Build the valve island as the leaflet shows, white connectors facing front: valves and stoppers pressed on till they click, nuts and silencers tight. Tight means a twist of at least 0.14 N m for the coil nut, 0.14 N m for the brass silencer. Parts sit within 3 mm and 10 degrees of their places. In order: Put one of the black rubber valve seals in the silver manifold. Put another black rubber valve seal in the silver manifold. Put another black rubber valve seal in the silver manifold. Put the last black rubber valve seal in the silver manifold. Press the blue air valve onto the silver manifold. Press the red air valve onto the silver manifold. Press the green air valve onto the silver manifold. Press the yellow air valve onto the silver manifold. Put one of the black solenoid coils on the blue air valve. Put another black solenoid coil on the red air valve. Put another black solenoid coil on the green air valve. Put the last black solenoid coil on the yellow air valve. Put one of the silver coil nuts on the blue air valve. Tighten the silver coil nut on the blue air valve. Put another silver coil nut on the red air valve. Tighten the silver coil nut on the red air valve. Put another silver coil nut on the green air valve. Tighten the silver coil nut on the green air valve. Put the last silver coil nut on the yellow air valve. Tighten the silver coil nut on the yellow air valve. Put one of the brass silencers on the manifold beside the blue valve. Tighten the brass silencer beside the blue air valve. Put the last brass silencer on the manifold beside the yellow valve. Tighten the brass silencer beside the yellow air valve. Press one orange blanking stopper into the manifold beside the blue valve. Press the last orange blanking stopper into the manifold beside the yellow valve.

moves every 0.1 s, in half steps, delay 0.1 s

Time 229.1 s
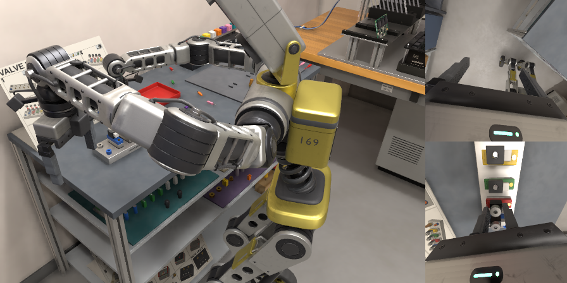C536 R425681524500600500592500461029e490626555 L432625402500600500529500596110e491581363

R498498501500390500500
R500498500501390502500
R500500500501390502500
R498500501500390500500
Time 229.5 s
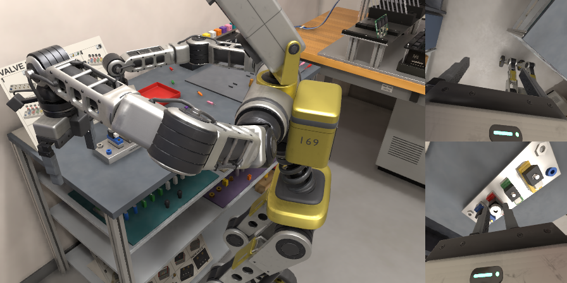C536 R425680524500600500585500552029e490625555 L432625402500600500529500596110e491581363

R498500501500390500500
R500500500500388500500
R500500500500388500500
R500498500500390500500
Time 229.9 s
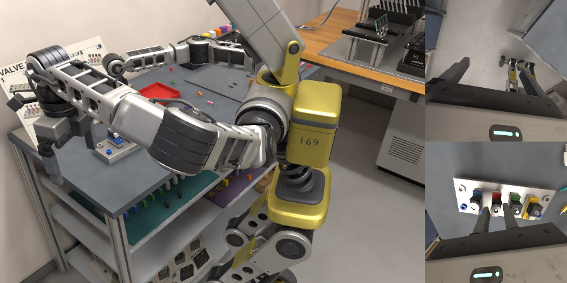C536 R424680524500600500517500599029e490625555 L432625402500600500529500596110e491581363

R500498500500390500500
R500500500500390500500
R499500498500390500500
R499500498500390500500
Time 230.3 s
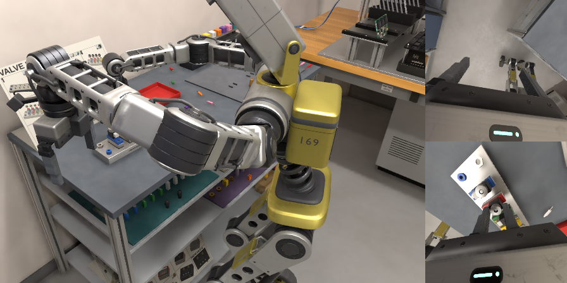C536 R424680524500600500438500578029e490625555 L432625402500600500529500596110e491581363

R502500499500390500500
R503500501500388500500
R501500502500388500500
R500500500500390500500
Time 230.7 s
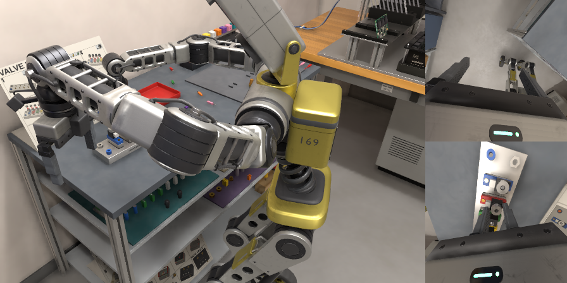C536 R424680524500600500401500516029e490625555 L432625402500600500529500596110e491581363

R500498500500390500500
R500498500500390500500
R500500500500390500500
R499500498500390500500
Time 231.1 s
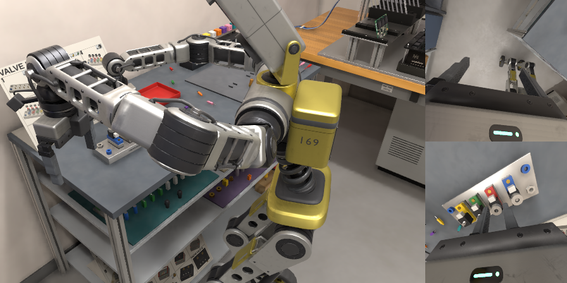C536 R424680524500600500423500437029e490624555 L432625402500600500529500596110e491581363

R499500498500390500500
R500498500500396500500
R500498500500436500500
R500500500500478500485
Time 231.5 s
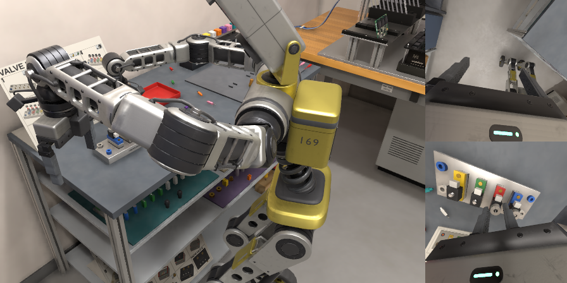C536 R424679524500600500491500400029e490624555 L432625402500600500529500596110e491581363

hold
hold
hold
R499500498500508500492
R499500498500548500500
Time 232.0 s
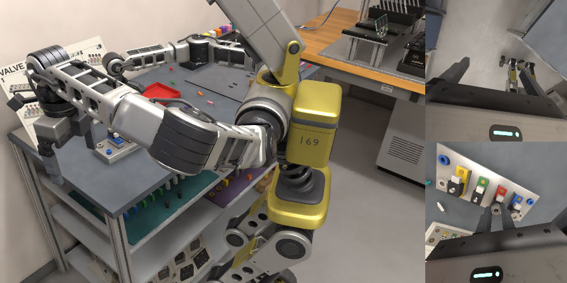C536 R424679524500600500493500400021e490624555 L432625402500600500529500596110e491581363

R500500500500588500500
R500500500500606500500
R500500500500610500500
R500500500500610500500
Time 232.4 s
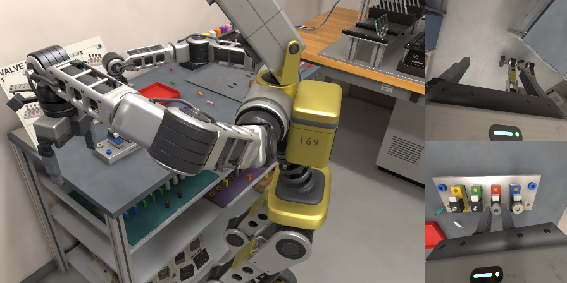C536 R424679524500600500441500419021e490624555 L432625402500600500529500596110e491581363

R500500500500610500500
R500502500500610500500
R500502500500610500500
R500502500500612500500
